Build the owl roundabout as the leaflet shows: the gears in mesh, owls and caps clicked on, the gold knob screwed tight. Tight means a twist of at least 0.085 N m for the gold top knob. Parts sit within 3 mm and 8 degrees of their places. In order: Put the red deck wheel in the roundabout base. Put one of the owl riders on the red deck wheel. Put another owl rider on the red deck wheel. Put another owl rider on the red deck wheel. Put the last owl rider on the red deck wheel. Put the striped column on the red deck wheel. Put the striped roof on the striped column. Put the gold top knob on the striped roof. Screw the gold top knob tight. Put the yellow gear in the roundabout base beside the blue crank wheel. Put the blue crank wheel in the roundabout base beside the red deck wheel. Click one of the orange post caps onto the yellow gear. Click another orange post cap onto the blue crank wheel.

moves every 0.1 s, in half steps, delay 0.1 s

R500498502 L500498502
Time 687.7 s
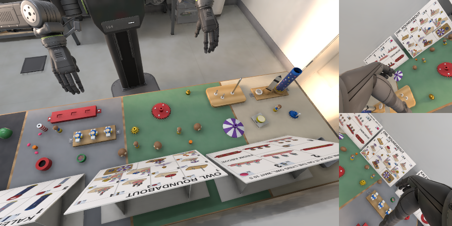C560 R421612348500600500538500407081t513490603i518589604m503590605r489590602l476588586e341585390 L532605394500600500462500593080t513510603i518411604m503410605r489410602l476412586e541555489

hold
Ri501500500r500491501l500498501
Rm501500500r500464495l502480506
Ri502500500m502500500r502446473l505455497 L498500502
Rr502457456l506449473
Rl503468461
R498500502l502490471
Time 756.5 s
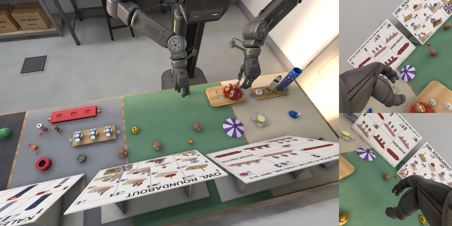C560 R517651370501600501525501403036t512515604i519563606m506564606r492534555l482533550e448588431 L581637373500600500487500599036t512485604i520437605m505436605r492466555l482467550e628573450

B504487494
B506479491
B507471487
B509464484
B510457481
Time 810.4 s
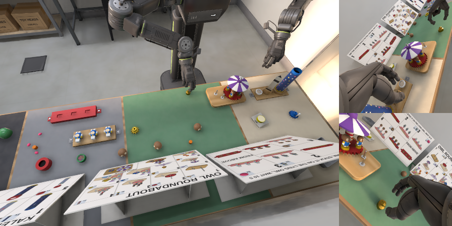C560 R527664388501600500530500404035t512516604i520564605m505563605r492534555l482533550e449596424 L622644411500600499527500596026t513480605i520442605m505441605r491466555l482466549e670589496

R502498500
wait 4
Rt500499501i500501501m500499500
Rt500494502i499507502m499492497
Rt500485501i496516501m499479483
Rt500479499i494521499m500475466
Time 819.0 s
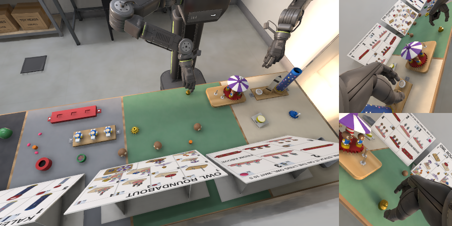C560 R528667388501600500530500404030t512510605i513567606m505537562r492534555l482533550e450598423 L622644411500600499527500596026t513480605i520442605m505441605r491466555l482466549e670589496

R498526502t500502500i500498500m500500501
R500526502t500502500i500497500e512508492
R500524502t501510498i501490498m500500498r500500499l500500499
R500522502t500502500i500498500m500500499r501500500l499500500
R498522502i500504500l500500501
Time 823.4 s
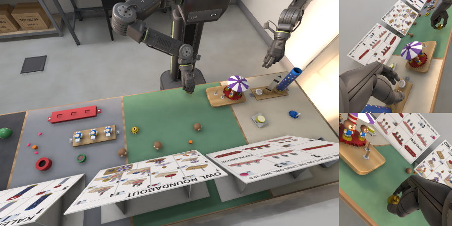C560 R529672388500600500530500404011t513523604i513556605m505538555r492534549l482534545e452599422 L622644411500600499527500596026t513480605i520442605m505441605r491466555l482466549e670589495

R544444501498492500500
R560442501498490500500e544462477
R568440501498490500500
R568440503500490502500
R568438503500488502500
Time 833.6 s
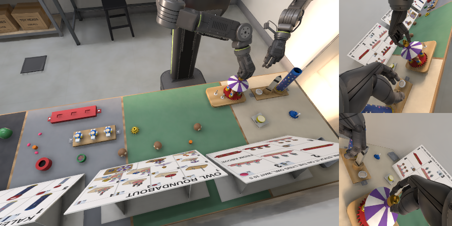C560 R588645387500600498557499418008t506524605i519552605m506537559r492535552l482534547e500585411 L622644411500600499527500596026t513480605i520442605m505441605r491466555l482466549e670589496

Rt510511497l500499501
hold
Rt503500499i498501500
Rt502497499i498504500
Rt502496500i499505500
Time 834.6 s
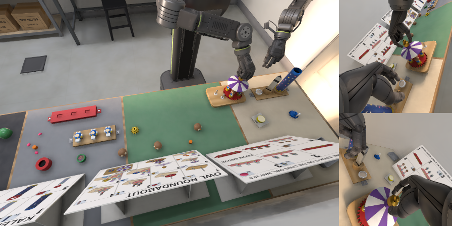C560 R588645387500600498557499418015t505520605i521558605m506537560r492535552l482533548e500585411 L622644411500600499527501596026t513480605i520442605m505441605r491466555l482466549e670589496

Rt503510500i499490499
Rt508511499i494489497
Rt511508500i495492498
Rt510507499
Ri496494498
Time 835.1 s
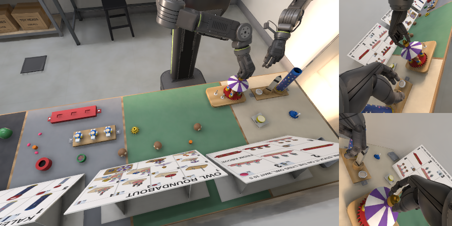C560 R588645387500600499557499418003t501527605i524549605m506537560r492535552l482533548e500585411 L622644411500600499527501596026t513480605i520442605m505441605r491466555l482466549e670589496

Rt510508498i495494497
Rt510508498i494494497
Rt511509497i494494497
Rt510510497i494493497
Rt510511497i495492497
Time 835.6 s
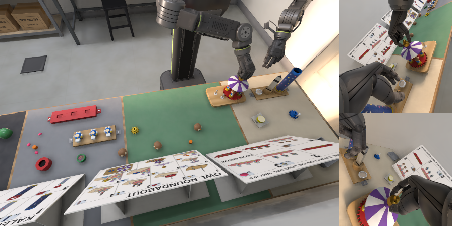C560 R588645387500600498557499418009t508523605i518553605m506537560r492535552l482533548e500585411 L622644411500600499527501596026t513480605i520442605m505441605r491466555l482466549e670589496

hold
Rt504501499i498501500
Rt502498499i499503500
Rt502496499i499505500
Rt499497500i501503500
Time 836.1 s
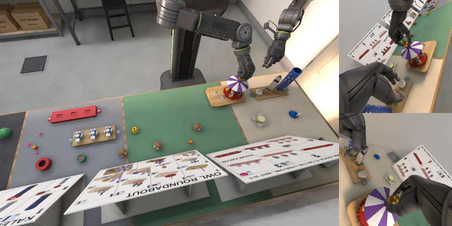C560 R588645387500600499557499418013t514521605i513557605m506537560r492535552l482533548e500585411 L622644411500600499527501596026t513480605i520442605m505441605r491466555l482466549e670589496

Rt492499500i506501500
Rt486503500i512497500
Rt485507500i513494500
Rt491508500i508493500
Rt500509500i501492499
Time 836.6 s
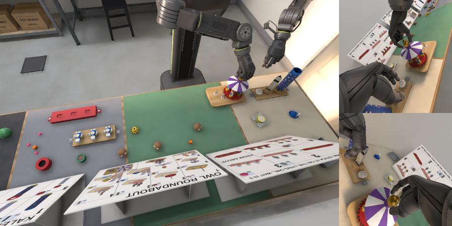C560 R588645387500600498557499418013t502522605i524557606m506537560r492535552l482533548e500585411 L622644411500600499527501596026t513480605i520442605m505441605r491466555l482466549e670589496

Rt507511499i496490498
Rt509511499i494490497
R498500502t509507499i495493498
Rt509507499i495494498
Rt510507499
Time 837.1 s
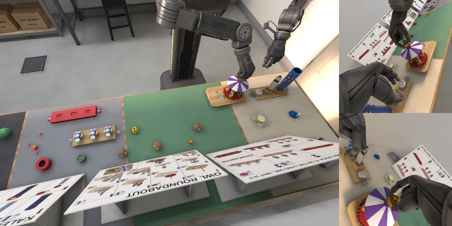C560 R588645387500600498557499418004t501527605i524550605m506537560r492535552l482533548e500585411 L622644411500600499527501596026t513480605i520442605m505441605r491466555l482466549e670589496

Rt510507498i495494497
Rt511508498i494494497
Rt512509497i494493497
Rt511510497i495492497
Rt509511497i496490497
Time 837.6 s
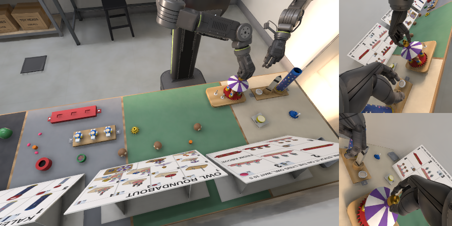C560 R588645387500600498557499418009t508524605i517554605m506537560r492535552l482533548e500585411 L622644411500600499527501596026t513480605i520442605m505441605r491466555l482466549e670589496

Rt507511497i498490497
Rt504499500i499501500
Rt503496500i500504500
Rt501496500
Rt495497500i504502500
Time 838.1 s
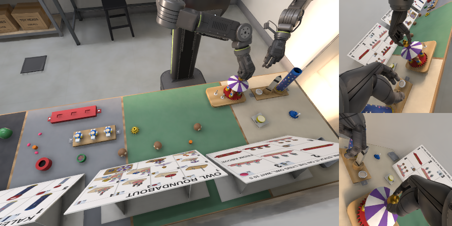C560 R588645387500600498557499418013t514522605i513557606m506537560r492535552l482533548e500585411 L622644411500600499527501596026t513480605i520442605m505441605r491466555l482466549e670589496

Rt488501500i510499500
Rt485505500i513495500
Rt489507500i511493500
Rt496508499i504493499
Rt504510499i497491498
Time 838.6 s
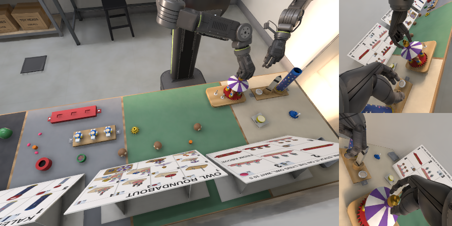C560 R588645387500600499557499418011t500523605i526555606m506537560r492535552l482533548e500585411 L622644411500600499527501596026t513480605i520442605m505441605r491466555l482466549e670589496

Rt508511498i494489497
Rt510508499i495493498
hold
Rt509507499i495494498
Rt509508498i495494497
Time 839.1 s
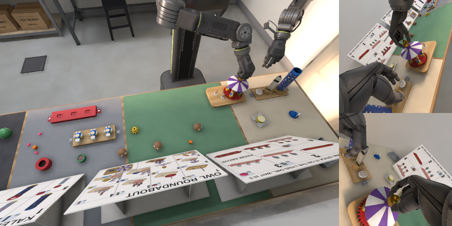C560 R588645387500600498557499418005t502526605i523550605m506537560r492535552l482533548e500585411 L622644411500600499527501596026t513480605i520442605m505441605r491466555l482466549e670589496

Rt510508498i494494497
Rt510509497i494494497
Rt510510497i494493497
Rt509511497
Rt508512497
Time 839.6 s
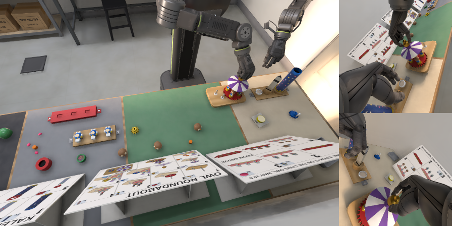C560 R588645387500600498557499418010t509523605i516554605m506537560r492535552l482533548e500585411 L622644411500600499527501596026t513480605i520442605m505441605r491466555l482466549e670589496

Rt503500499i498501500
Rt502497499i499503500
Rt501496500i499504500
Rt498497500i502503500
Rt491499500i508501500
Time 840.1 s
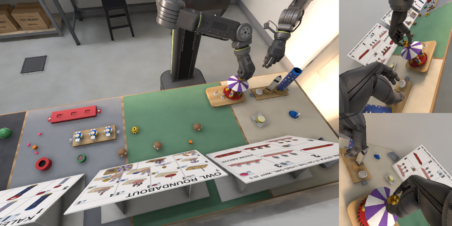C560 R588645387500600498557499418014t515521604i512558605m506537560r492535552l482533548e500585411 L622644411500600499527501596026t513480605i520442605m505441605r491466555l482466549e670589496

Rt486503500i513497500
Rt486506500i513494500
Rt493508500i507493500
Rt501510500i499491499
Rt507511499i494489498
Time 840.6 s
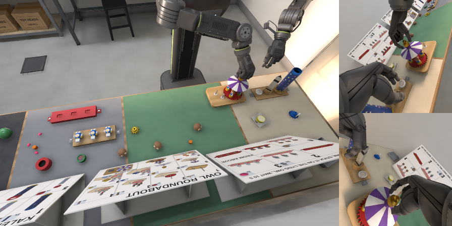C560 R588645387500600498557499418007t499525605i527553605m506537560r492535552l482533548e500585411 L622644411500600499527501596026t513480605i520442605m505441605r491466555l482466549e670589496

Rt508511499i494490497
Rt509507499i496493498
Rt509507499i495494497
Rt510507498
Rt510508498i494494497
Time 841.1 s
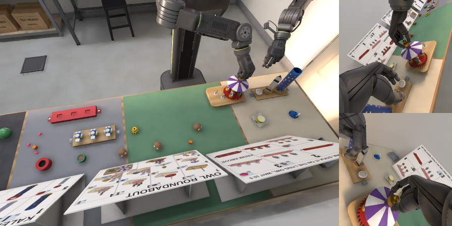C560 R588645387500600498557499418005t503526605i523551605m506537560r492535552l482533548e500585411 L622644411500600499527501596026t513480605i520442605m505441605r491466555l482466549e670589496

Rt511508497i495493497
Rt511509497i494492497
Rt510510497i495491497
Rt508511497
hold
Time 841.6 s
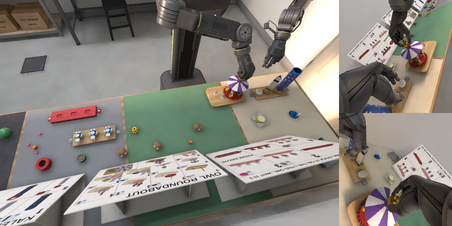C560 R588645387500600498557499418010t511523605i515555605m506537560r492535552l482533548e500585411 L622644411500600499527500596026t513480605i520442605m505441605r491466555l482466549e670589496

Rt502498500i498502500
Rt501496500i498505500
Rt499496500i500504500
Rt494498500i506502500
Rt488501500i512498500
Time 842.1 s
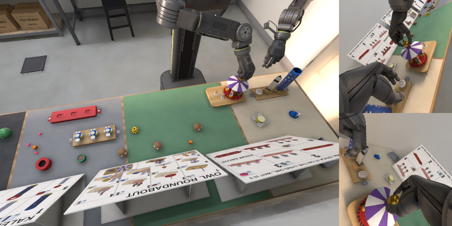C560 R588645387500600498557499418015t515520605i512559605m506537560r492535552l482533548e500585411 L622644411500600499527501596026t513480605i520442605m505441605r491466555l482466549e670589496

R498500500t485505500i513495500
Rt489507500i509493500
Rt497509499i502492499
Rt505511499i496490498
Rt509511499i494489497
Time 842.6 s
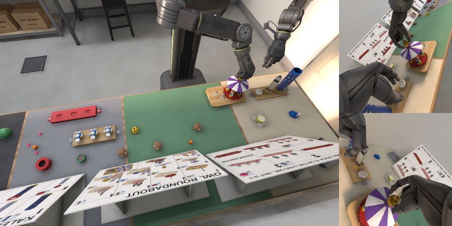C560 R588645387500600499557499418007t499526605i527552605m506537560r492535552l482533548e500586411 L622644411500600499527501596026t513480605i520442605m505441605r491466555l482466549e670589496

Rt510507500i496493498
Rt510507499i496494498
Rt510507499i495494498
Rt510508498i494494497
Rt511508498
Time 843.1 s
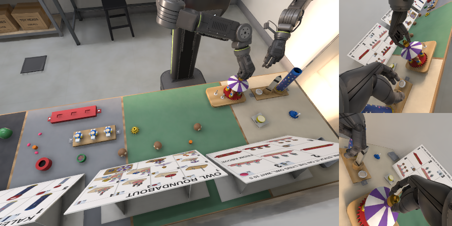C560 R588645387500600498557499418005t503526605i523550605m506537560r492535552l482533548e500586411 L622644411500600499527500596026t513480605i520442605m505441605r491466555l482466549e670589496

Rt511509497i495493497
Rt511510497i495492497
Rt510511497
hold
Rt504500499i498502500
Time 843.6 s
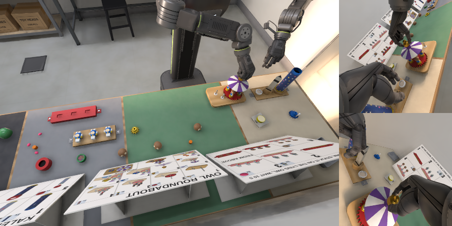C560 R588645387500600498557499418010t512523605i514554605m506537560r492535552l482533548e500586411 L622644411500600499527500596026t513480605i520442605m505441605r491466555l482466549e670589496

Rt503497499i498505500
Rt502496500
Rt497497500i503503500
Rt490500500i509500500
Rt485504500i513496500
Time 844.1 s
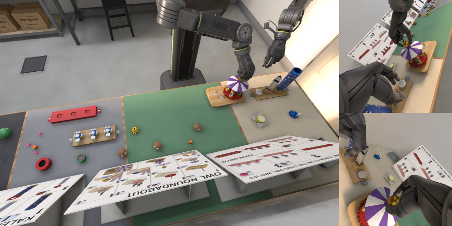C560 R588645387500600498557499418017t513519605i514559605m506537560r492535552l482533548e500586411 L622644411500600499527501596026t513480605i520442605m505441605r491466555l482466549e670589496

Rt486507500i512494500
Rt494508500i505493500
Rt503510499i498491498
Rt508512499i494489497
Rt510508500
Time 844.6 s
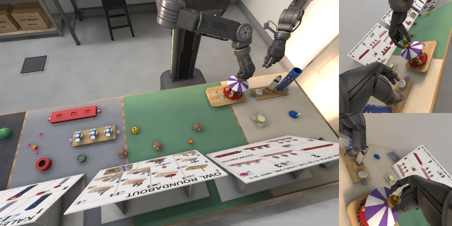C560 R588645387500600499557499418004t500527605i525550605m506537560r492535552l482533548e500586411 L622644411500600499527501596026t513480605i520442605m505441605r491466555l482466549e670589496

hold
Rt510507499i496494498
Rt510508498i495494498
Rt511508497i494494497
Rt511509497i494493497
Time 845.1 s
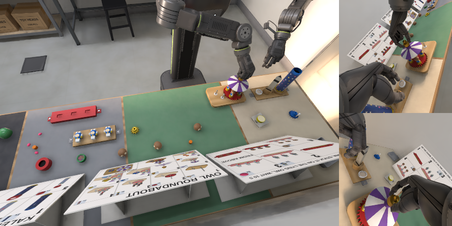C560 R588645387500600498557499418006t504525605i523551605m506537560r492535552l482533548e500586411 L622644411500600499527501596026t513480605i520442605m505441605r491466555l482466549e670589496

Rt510510497i494492497
Rt509511497i495491497
Rt508512497
Rt504501499i498501500
Rt502498499i499503500
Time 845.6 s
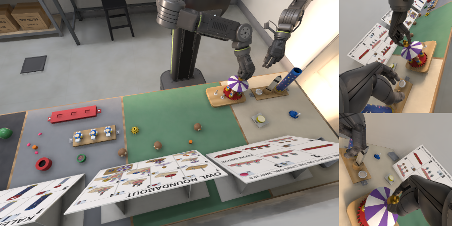C560 R588645387500600498557499418011t514523605i513555605m506537560r492535552l482533548e500586411 L622644411500600499527500596026t513480605i520442605m505441605r491466555l482466549e670589496

Rt501496499i499505500
Rt498497500i501504500
Rt492499500i506501500
Rt486503500i512497500
Rt486506500i514494500
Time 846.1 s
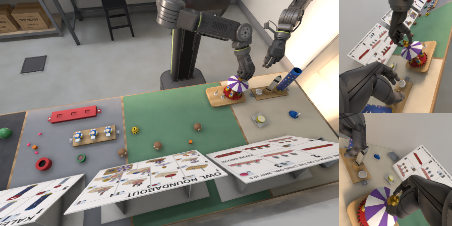C560 R588645387500600498557499418017t512519605i514560605m506537560r492535552l482533548e500586411 L622644411500600499527501596026t513480605i520442605m505441605r491466555l482466549e670589496

Rt491508500i508493500
Rt500509500i501492499
Rt506511500i495490498
Rt509511499i494489497
R498500502t510508499i496494498
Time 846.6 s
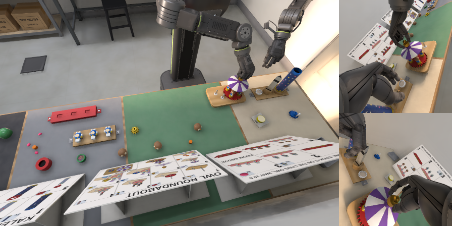C560 R588645387500600499557499418004t500527605i525549605m506537560r492535552l482533548e500586411 L622644411500600499527501596026t513480605i520442605m505441605r491466555l482466549e670589496

Rt509507499i496494498
Rt510507499i495494498
Rt510507498i495494497
Rt511508498i495494497
Rt511509497i495493497
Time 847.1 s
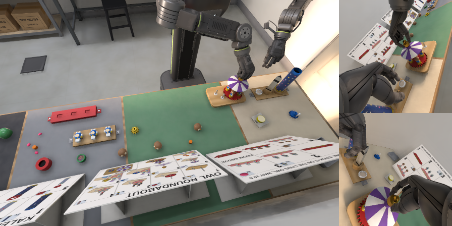C560 R588645387500600498557499418007t504525605i521552605m506537560r492535552l482533548e500586411 L622644411500600499527501596026t513480605i520442605m505441605r491466555l482466549e670589496

Rt511510497i495492497
Ri495491497
Rt508511497
Rt503499500i498502500
Rt502496500i500505500
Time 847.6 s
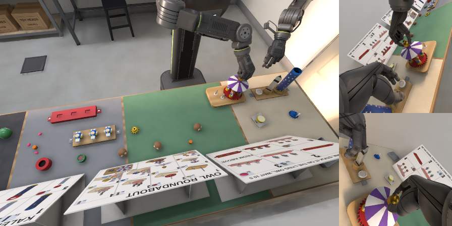C560 R588645387500600498557499418010t513523605i512555605m506537560r492535552l482533548e500586411 L622644411500600499527500596026t513480605i520442605m505441605r491466555l482466549e670589496

Rt500496500
Rt495497500i505502500
Rt489501500i510499500
Rt486505500i513495500
Rt490507500i510493500
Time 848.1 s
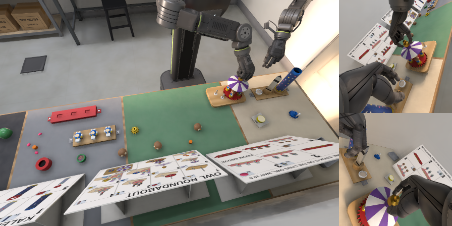C560 R588645387500600498557499418016t508519605i518559605m506537560r492535552l482533548e500586411 L622644411500600499527501596026t513480605i520442605m505441605r491466555l482466549e670589496

Rt497508499i504492499
Rt505510499i497490498
Rt508511498i494489497
Rt510508499i495493498
hold
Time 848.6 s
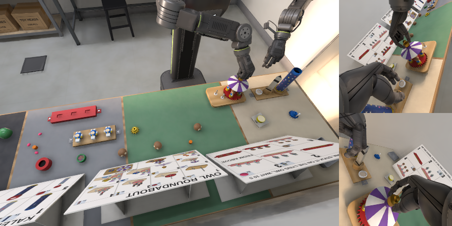C560 R588645387500600499557499418003t501528605i525549605m506537560r492535552l482533548e500586411 L622644411500600499527501596026t513480605i520442605m505441605r491466555l482466549e670589496

Ri496494498
Ri496494498
hold
Rt508508499i496494498
hold
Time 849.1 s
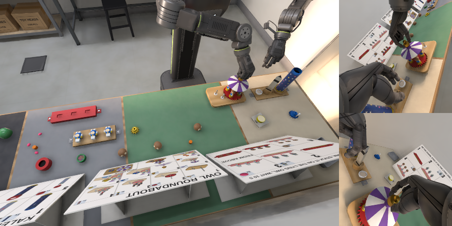C560 R588645387500600498557499418005t503526605i523550605m506537560r492535552l482533548e500586411 L622644411500600499527501596026t513480605i520442605m505441605r491466555l482466549e670589496

hold
Rt507509498i497493497
Rt505511498
Rt501505499i499498499
Rt498499499i502503500
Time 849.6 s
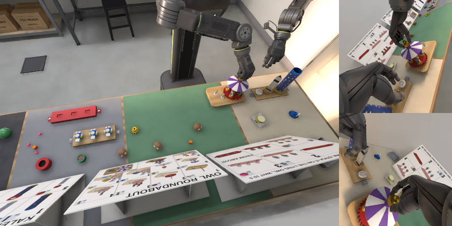C560 R588645387500600498557499418007t505525605i521552605m506537560r492535552l482533548e500586411 L622644411500600499527501596026t513480605i520442605m505441605r491466555l482466549e670589496

Rt498497499i503505500
Rt501497500i500505500
Rt505496500i495505500
Rt508497500i491504500
Rt509498500i491502500
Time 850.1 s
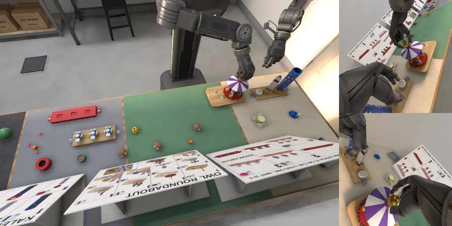C560 R588645387500600499557499418015t506521605i520558605m506537560r492535552l482533548e500586411 L622644411500600499527500596026t513480605i520442605m505441605r491466555l482466549e670589496

Rt499500500i501500500
Rt501499500i498500500m500499502r500500501l500500501
Rt501499500r500500502l501499502
Rt503504500r500499503l501499502
Rt502506500i499496500
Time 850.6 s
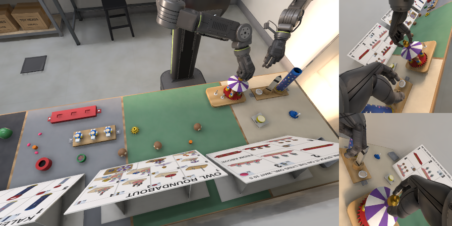C560 R588645387500600498557499418017t511519605i514560605m506536561r492535553l482533548e500586411 L622644411500600499527501596026t513480605i520442605m505441605r491466555l482466549e670589496

Rt501506500r500499501l500500501
Rt501500500i500495500
Ri500495500
Rt500506498i500496499
Rt501512497i501493498m500500498r500500498l500500498
Rt501513497i501492498m500500497l501500498
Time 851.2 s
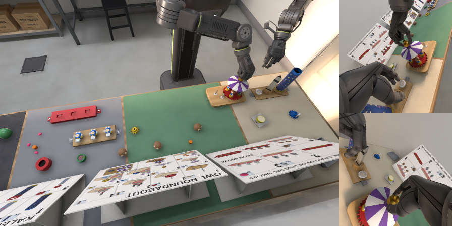C560 R588645387500600499557499418011t512523605i513556605m506536561r492534555l482533550e500586411 L622644411500600499527500596026t513480605i520442605m505441605r491466555l482466549e670589496

Ri501492498r500500497
Rt501511498m500500497l501501498
Rm500500497r500500498
Rr500500498l500500498
Rm500500497r500500498l500500498
hold
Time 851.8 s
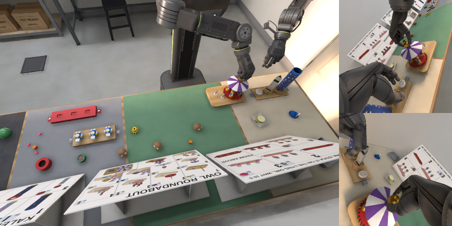C560 R588645387500600499557499418010t513524605i513556605m506536556r492534551l483533546e500586411 L622644411500600499527501596026t513480605i520442605m505441605r491466555l482466549e670589496

Rm500500498r500500498l500500498
hold
Rt500510497m500501499r500500498l500501498
hold
hold
Rm500501499r500501499l500501499
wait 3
Rt501505499i501495499m500500501r500500501l500500501
Rt500496500i500504500m500500502r500499502
Rt498495500i501505500l500499502
Rt494497500i506503500m500500502r500500502
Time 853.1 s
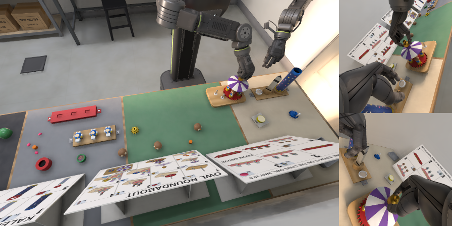C560 R588645387500600498557499418012t512522605i513556605m506538554r492534548l482535543e500586411 L622644411500600499527501596026t513480605i520442605m505441605r491466555l482466549e670589496

Rt489502500i511499500m500500502r500500502l501499502
Rt487506500i513494500
Rt490508500i509493500m500500502
Rt497509500i502492500r500500501
Rt505510499i496490498
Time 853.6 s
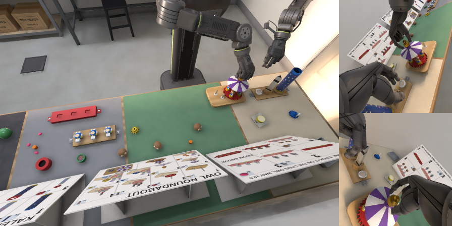C560 R588645387500600498557499418010t498524605i527555606m506538556r492534551l482534546e500586411 L622644411500600499527501596026t513480605i520442605m505441605r491466555l482466549e670589496

Rt509511499i493489497r500500501l500500501
Rt510507500i495493498
Ri496494498m500500501r500500501
Rt510506500i496494498
Rt510507498i495494497
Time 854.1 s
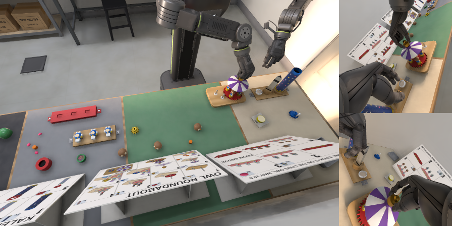C560 R588645387500600498557499418004t501528605i524550605m506538558r492534552l482534547e500586411 L622644411500600499527501596026t513480605i520442605m505441605r491466555l482466549e670589496

Rt511507498i494494497
Rt511508497i493494497
Rt511509497i494493497
Rt510510497i495492497
Rt509511497
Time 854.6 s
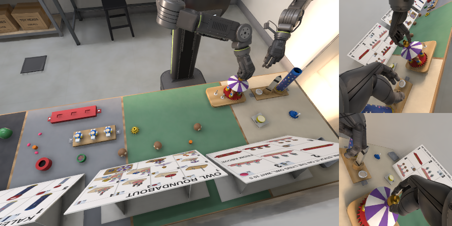C560 R588645387500600498557499418010t509524605i515555605m506538558r492534552l482534547e500586411 L622644411500600499527500596026t513480605i520442605m505441605r491466555l482466549e670589496

Rt504499500i498501500
Rt502496500i499504500
Rt501496500i499505500
Rt497497500i503503500
Rt490500500i509500500
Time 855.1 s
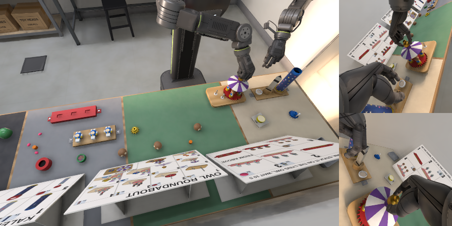C560 R588645387500600498557499418016t513520605i512559605m506538558r492534552l482534547e500586411 L622644411500600499527501596026t513480605i520442605m505441605r491466555l482466549e670589496

Rt486505500i514495500
Rt487507499i513493500
Rt494508499i506492499
Rt502510500i499491499
Rt508511500i494489498
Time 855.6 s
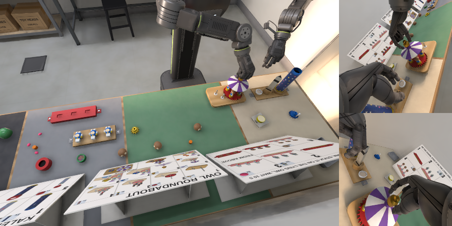C560 R588645387500600498557499418008t498525604i528553605m506538558r492534552l482534547e500586411 L622644411500600499527501596026t513480605i520442605m505441605r491466555l482466549e670589496

Rt510508500i494492498
hold
Rt509507499i495495498
Rt509507499
Rt510508498i494495497
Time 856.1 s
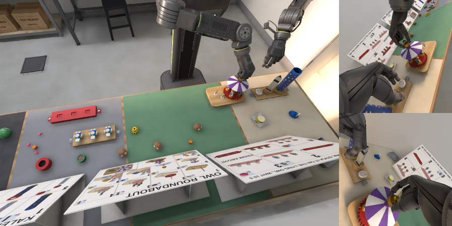C560 R588645387500600499557499418005t502526605i523550605m506538558r492534552l482534547e500586411 L622644411500600499527501596026t513480605i520442605m505441605r491466555l482466549e670589496

Rt511508497i494494497
Rt511509497i494494497
Rt510510497i495492497
Rt508511497
Rt504500500i498501500
